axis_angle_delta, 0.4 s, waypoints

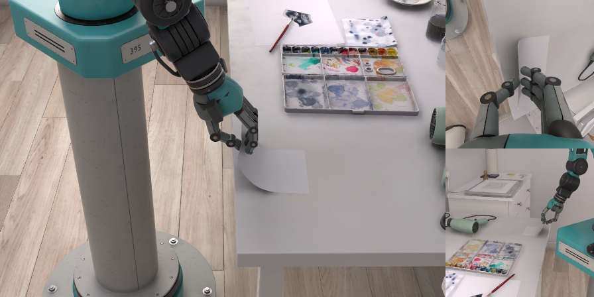R 417 -17 802, 32 30 -90, 66 61 44, 0, tips 0 -8 121, 19 9 123, 0 7 123, -19 8 123. Camera 975 -638 1441, -55 56 -62, 71 70 1

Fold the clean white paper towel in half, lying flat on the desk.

position: 2.5 2.0 1.5; rotation: -0.67 0.74 0.00 24.5; thumb: 0.0 0.1 0.0; index: 0.0 0.0 0.0; middle: 0.0 -0.2 -0.1; ring: 0.0 0.0 0.0
